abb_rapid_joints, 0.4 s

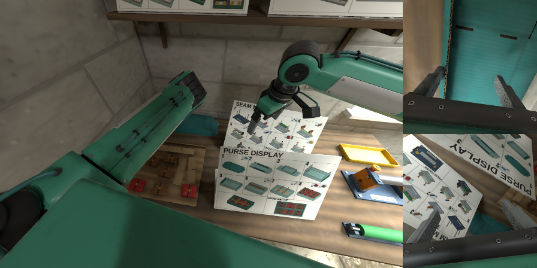R joints 97 32 -81 114 93 -97 32, 513 -84 1203, 14 2 -99, -76 65 -9, 110. L joints 93 -13 128 63 68 59 55, 712 376 907, -1 0 -100, 99 14 -1, 90. Torso joints 740. Base. Head 17 49. Camera 130 22 1528, 63 20 -75, 29 -96 0
T_ROB_R: MoveAbsJ [97.4,32.2,-81.0,113.7,93.1,-97.1,32.1], vmax, fine, tool0;
T_ROB_R: g_MoveTo 110.0;
T_ROB_L: MoveAbsJ [92.7,-13.1,128.4,63.0,67.8,58.7,55.4], vmax, fine, tool0;
T_ROB_L: g_MoveTo 90.2;
Set_torso [739.6];
Set_base [0.0,0.0,0.0];
Set_head [17.1,48.6];

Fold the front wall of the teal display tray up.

T_ROB_L: MoveAbsJ [92.2,-12.7,128.5,62.1,68.2,57.9,55.4], vmax, fine, tool0;
T_ROB_L: g_MoveTo 89.6;
Set_head [17.3,48.6];
